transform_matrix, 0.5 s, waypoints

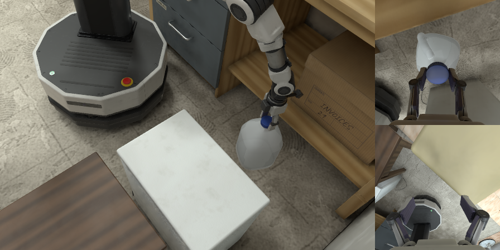R 679 -249 730, 0 0 -100, 0 -100 0, 96. L 284 710 261, 0 0 -100, 89 46 1, 48. Camera 1028 467 1290, -55 -4 -83, -12 99 3
right matrix: 1.000 0.000 -0.002 0.679 0.000 -1.000 0.000 -0.249 -0.002 0.000 -1.000 0.730; gripper: 0.096
left matrix: -0.455 0.890 0.005 0.284 0.890 0.455 0.004 0.710 0.002 0.006 -1.000 0.261; gripper: 0.048

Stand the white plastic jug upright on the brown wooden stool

right matrix: 1.000 -0.001 -0.003 0.679 -0.001 -1.000 -0.004 -0.248 -0.003 0.004 -1.000 0.731
left matrix: -0.435 0.900 -0.002 0.320 0.900 0.435 -0.003 0.708 -0.002 -0.003 -1.000 0.315; gripper: 0.038
